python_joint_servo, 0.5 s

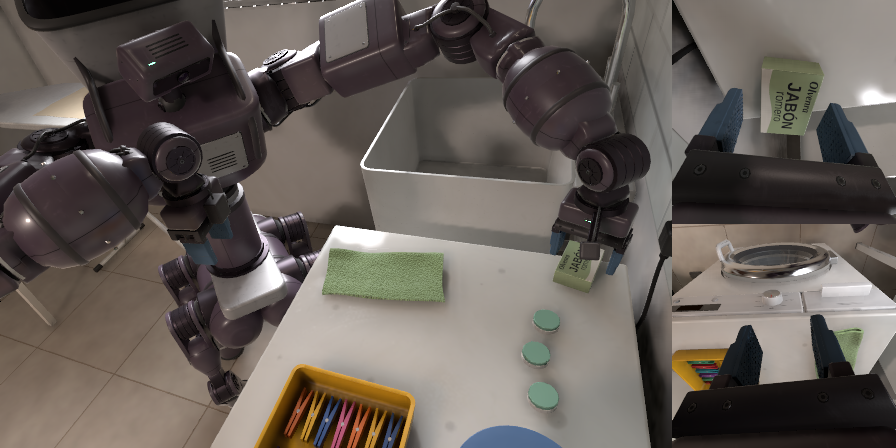R joints 116 50 -63 131 -80 96 -126, 488 -23 163, 1 0 -100, -80 60 0, 50. L joints -52 135 56 67 122 -67 118, 732 526 54, 0 -1 -100, -90 -44 0, 75. Torso joints 115. Camera 1078 18 608, -74 22 -63, 40 91 -15
right.servo_j([2.017, 0.870, -1.094, 2.279, -1.389, 1.683, -2.192])
right.gripper.move(0.050)
left.servo_j([-0.910, 2.359, 0.973, 1.163, 2.127, -1.169, 2.066])
left.gripper.move(0.075)
torso.move(0.115)

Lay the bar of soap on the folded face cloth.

right.servo_j([2.017, 0.870, -1.094, 2.278, -1.389, 1.684, -2.193])
left.servo_j([-0.933, 2.350, 0.959, 1.178, 2.131, -1.129, 2.098])
